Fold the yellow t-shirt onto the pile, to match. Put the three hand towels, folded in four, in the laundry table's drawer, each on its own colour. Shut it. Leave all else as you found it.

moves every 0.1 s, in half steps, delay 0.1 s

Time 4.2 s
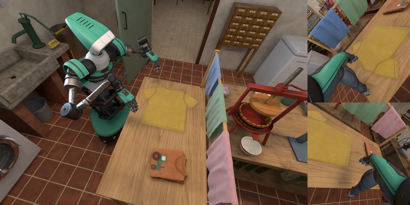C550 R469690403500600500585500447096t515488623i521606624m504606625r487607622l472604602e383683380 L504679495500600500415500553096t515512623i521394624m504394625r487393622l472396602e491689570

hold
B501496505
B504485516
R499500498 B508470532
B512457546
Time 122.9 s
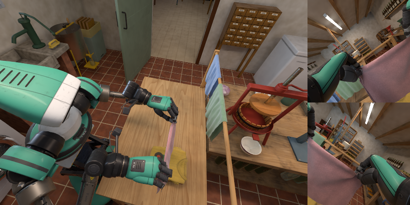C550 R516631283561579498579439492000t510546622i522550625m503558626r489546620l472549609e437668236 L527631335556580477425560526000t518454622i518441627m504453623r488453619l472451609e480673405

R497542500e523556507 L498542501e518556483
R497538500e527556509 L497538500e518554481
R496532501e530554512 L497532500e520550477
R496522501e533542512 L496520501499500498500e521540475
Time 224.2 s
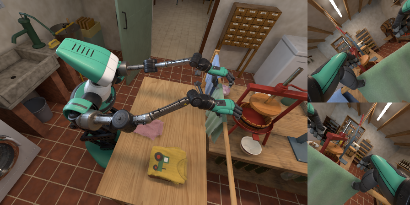C550 R596635350553585500585447491050t515514624i521579625m504579625r487579622l473581610e474644340 L606635399549585479419553526050t515486624i521421626m504421626r487420622l473418609e502649458

R502506499 L503506500
R500504500 L501504502
R500502500 L500502500
hold
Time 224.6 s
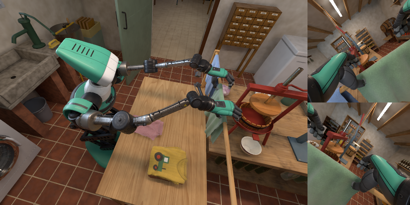C550 R596637350553585500585447491050t515514624i521579625m504579625r487579622l473581610e474645339 L607637399549585479419553526050t515486624i521421626m504421626r487420622l473418609e502650458

hold
hold
hold
Rt500501500
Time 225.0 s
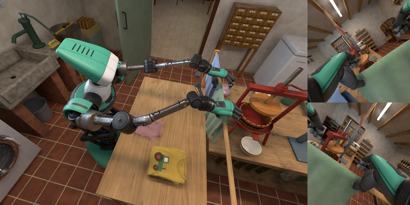C550 R596637350553585500585447491050t515514624i521579625m504579625r487579622l473581610e474645339 L607637399549585479419553526050t515486624i521421626m504421626r487420622l473418609e502650458

R500500500 L500500500
hold
hold
R500500500 L500500500
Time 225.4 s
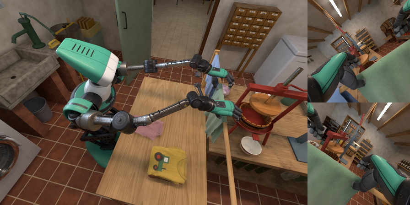C550 R596638350553585500585447491050t515514624i521579625m504579625r487579622l473581610e474645339 L607637399549585479419553526050t515486624i521421626m504421626r487420622l473418609e502650458

hold
Rt500502500
hold
hold
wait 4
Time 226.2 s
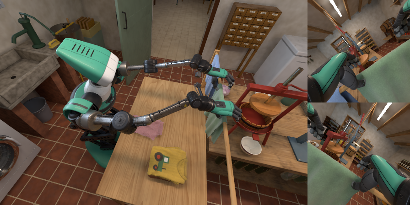C550 R597638350553585500585447491050t515514624i521579625m504579625r487579622l473581610e474645339 L607638399549585479419553526050t515486624i521421626m504421626r487420622l473418609e502650458

hold
R500500500t500505500i500496500m500496500r500496500l500498500 Lt500495500i500504500m500504500r500504500l500504500
R498500501i500495500m500495500r500495500l500497500 L497500500t500494500i500505500m500505500r500505500l500505500
R496502501t500505500m500495500r500495500 L496502501t500494500i500506500m500505500r500505500l500505500
R496502501t500505500i500496500m500495500r500494500l500497500 L494502502t500495500i500506500m500505500r500506500l500505500
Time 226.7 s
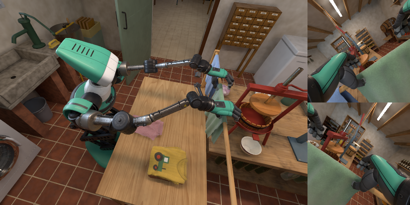C550 R596638350553585500585447491045t515515624i521575625m504575625r487575622l473579610e474645339 L606638398549585479419553526044t515483625i521425626m504424625r487424622l473422609e502650458

R496502501t500505500i500496500m500495500r500494500l500497500 L494502502t500495500i500506500m500505500r500506500l500505500
R496502501t500505500i500496500m500495500r500494500l500497500 L496504501t500495500i500506500m500505500r500506500l500505500
R496504501t500505500i500496500m500495500r500494500l500497500 L496504501t500495500i500506500m500505500r500506500l500505500
R494504502t500506500i500496500m500495500r500494500l500497500 L493504501t500494500i500506500m500505500r500506500l500505500
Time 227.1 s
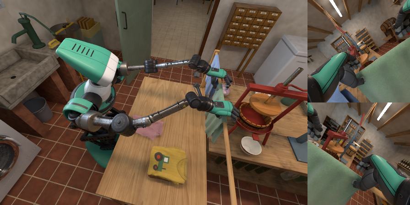C550 R595638350553585500585447491036t515519625i521571625m504569625r487568622l473576610e474646336 L606639399549585479419553526032t515479625i521432626m504430626r487431622l472428609e503652460

R494502502t500506500i500496500m500495500r500494500l500496500 L493502501t500494500i500506500m500505500r500506500l500505500
R496502501t500506500i500496500m500495500r500494500l500496500 L494502502t500494500i500507500m500506500r500506500l500505500e501500514
R496502501t500506499i500496500m500495500r500494500l500496500 L496502501t500494500i500507500m500506500r500506500l500505500
R496502501t500507499i500496500m500495500r500494500l500495500 L497502502t500493500i500507500m500506500r500506500l500505500
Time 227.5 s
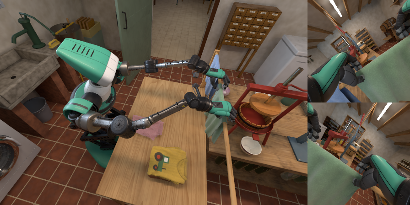C550 R594639350553585500585447491026t515524625i521567625m504564625r487562622l472572610e473647334 L604639399549585479419553526021t515474625i521439626m504436626r487437622l472433609e503653462

R496500501t500506499i500496500m500495500r500494500l500495500 L497502500t500493499i500506499m500506500r500506500l500505500
Ri500496500m500495500r500494499l500494500 L497504500t500491499i500505498m500506499r500506500l500505500
Rt501506500i500496500m500495500r501493499l500494500 Lt500495499m500507499r500507499l500505500
Ri500496500m500494499r501497499l500494500 Lt500493498i499508498m500503498r501504498l500507500
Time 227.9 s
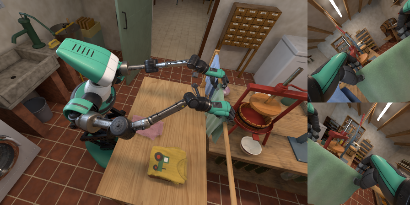C550 R594639351553585500584447491018t514527625i521561625m504559626r487557623l472565610e473647333 L604639399549584479420553526017t515471626i522439627m504440627r487442623l472441609e503653464

Rt501502500i500495500m500493499l500494500 Lt501489497i499510498m500504498r501506498l500507500
Rt500502499i500494500m500497499l500494500 Lt501487496i499511497m501505497
R500504500i500493499l500494500 Lt501487497r501505498
Ri500492499l500494499
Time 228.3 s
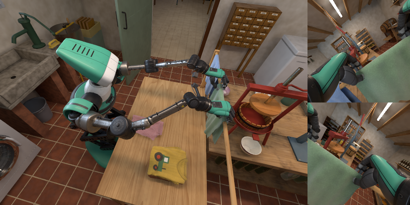C550 R594639351553585500584447491018t515526625i521560626m503558627r487557623l472558610e473647333 L604639399549584479420554526016t515471625i521439627m504440626r487442623l472448609e503653464

Rt500509498i499495498m501495498r500497499
Rt501513497i499493497m501494497
hold
Rt501512498m500494498
